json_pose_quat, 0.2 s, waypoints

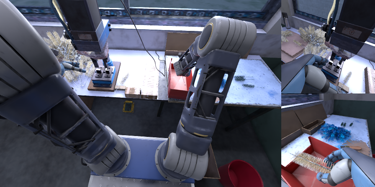R 762 -240 891, 65 24 -72, 7 -96 -27, 28, tips 13 18 104, 18 59 105, 3 58 105, -10 53 103. L 547 329 1086, 47 -68 -56, -68 -69 26, 81, tips 13 10 103, 18 -89 104, 3 -89 105, -11 -90 102. Camera 134 5 1485, 57 4 -82, 7 -100 0
{"right": {"position": [0.762, -0.240, 0.891], "rotation": [0.137, -0.927, 0.016, -0.349], "gripper": 0.028, "thumb": [0.013, 0.018, 0.104], "index": [0.018, 0.059, 0.105], "middle": [0.003, 0.058, 0.105], "ring": [-0.010, 0.053, 0.103]}, "left": {"position": [0.547, 0.329, 1.086], "rotation": [0.279, 0.838, -0.281, 0.376], "gripper": 0.081, "thumb": [0.013, 0.010, 0.103], "index": [0.018, -0.089, 0.104], "middle": [0.003, -0.089, 0.105], "ring": [-0.011, -0.090, 0.102]}}

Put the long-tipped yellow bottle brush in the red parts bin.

{"right": {"position": [0.756, -0.239, 0.852], "rotation": [0.141, -0.933, 0.016, -0.331], "gripper": 0.013, "thumb": [0.014, 0.030, 0.102], "index": [0.018, 0.051, 0.104], "middle": [0.003, 0.054, 0.104], "ring": [-0.010, 0.053, 0.102]}, "left": {"rotation": [0.279, 0.837, -0.281, 0.376]}}
